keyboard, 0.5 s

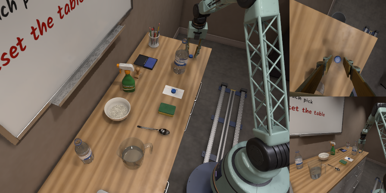R 349 986 1140, 0 100 -1, 99 0 -13, 50. Camera 1016, 0 80 60, 100 0 0

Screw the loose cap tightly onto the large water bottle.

> f4 x40
